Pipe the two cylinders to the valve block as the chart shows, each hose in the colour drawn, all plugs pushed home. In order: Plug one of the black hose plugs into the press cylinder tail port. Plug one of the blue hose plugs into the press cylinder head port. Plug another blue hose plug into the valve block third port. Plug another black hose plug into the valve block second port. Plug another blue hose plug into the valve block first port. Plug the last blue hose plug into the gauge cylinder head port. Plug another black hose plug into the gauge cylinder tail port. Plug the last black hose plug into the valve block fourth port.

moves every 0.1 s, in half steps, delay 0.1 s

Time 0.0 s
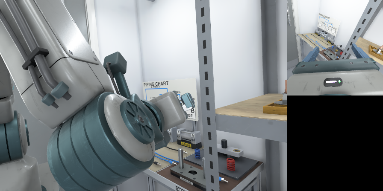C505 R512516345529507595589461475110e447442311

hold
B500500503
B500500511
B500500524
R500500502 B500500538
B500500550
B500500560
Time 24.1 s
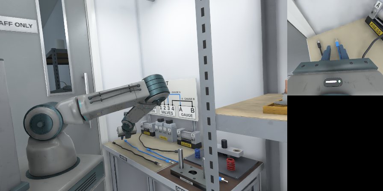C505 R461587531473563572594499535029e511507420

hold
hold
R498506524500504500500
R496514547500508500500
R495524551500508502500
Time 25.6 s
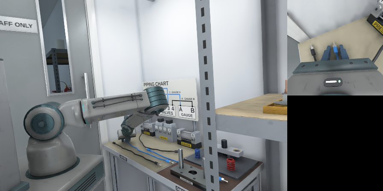C505 R460594541477563574595500530029e510519426

R500506500498500500495
hold
hold
hold
R496506498500500500476
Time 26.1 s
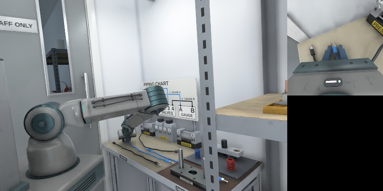C505 R461594541477563574595500530024e510519426

hold
R498506500
hold
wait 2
R503480506498504500500
R507454513498510502500e498470500
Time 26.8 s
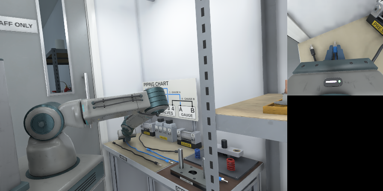C505 R461594541477563575596500529013e510519426

R515440531498532504500
R524448542499554508500
R529466552501566512500
R531476553503570512500e482574546
R531486551505572512500
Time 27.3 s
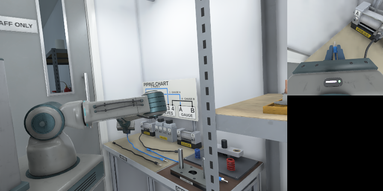C505 R466582551505563578599508487013e508527432

R531492549505572510500
R529494548507572509500e455538579
R527494548509570509500e446530585
R528498546509566507500e444504584
R530498545507558505500e441488582
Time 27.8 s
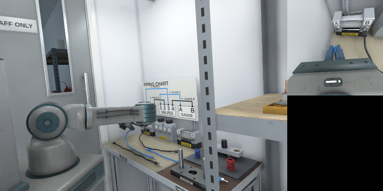C505 R474581563543561566574519435013e497535451

R532502541504538502500
R529506533502518502500
R522506518
R509502507502500500500
hold
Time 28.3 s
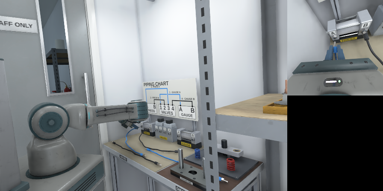C505 R479582570553561559561521424013e491534459

hold
hold
R507500505
R513502509e497488506
R515502511e497480506
R513500509e497480506
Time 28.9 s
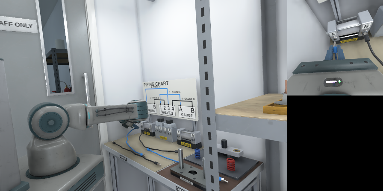C505 R481583571553560559561521424013e491532459

R511498509
R511498509
R509500507
hold
hold
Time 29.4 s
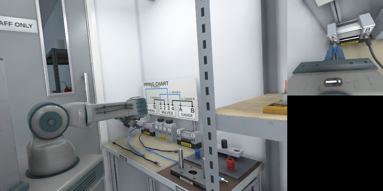C505 R483582572553561559561521424013e490530460

R513500507502500498500
R521500510502500496500
R527500514
R532500515504502496500
R530500515
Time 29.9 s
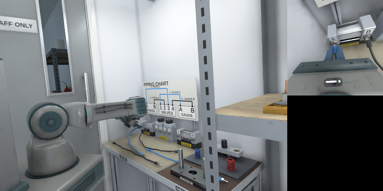C505 R485582574553560560562521424013e490530460

R525500510
hold
hold
R514500505502502498500
R506500501
R502500500500502500500
